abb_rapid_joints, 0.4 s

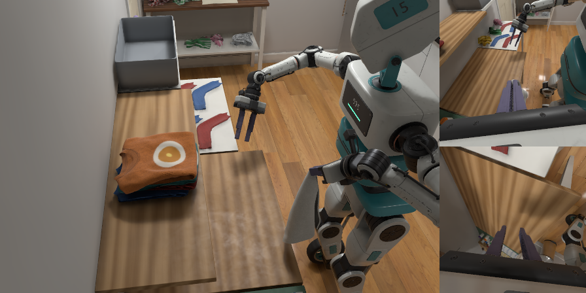R joints 13 70 -23 106 -78 55 92, 461 -274 910, 33 62 -72, -91 0 -42, 36. L joints 63 91 -38 133 128 -67 -28, 335 190 1148, 22 -67 -71, -95 -32 0, 4. Torso joints 401. Base. Camera 751 1005 2006, -11 -74 -66, -99 15 0
T_ROB_R: MoveAbsJ [13.0,70.3,-23.2,105.7,-77.9,54.5,92.0], vmax, fine, tool0;
T_ROB_R: g_MoveTo 36.1;
T_ROB_L: MoveAbsJ [62.8,91.1,-38.4,133.2,127.8,-66.5,-27.7], vmax, fine, tool0;
T_ROB_L: g_MoveTo 3.8;
Set_torso [401.2];
Set_base [0.0,0.0,0.0];

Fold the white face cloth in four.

T_ROB_L: MoveAbsJ [62.4,80.8,-39.9,131.8,118.2,-67.3,-21.2], vmax, fine, tool0;
T_ROB_L: g_MoveTo 1.2;
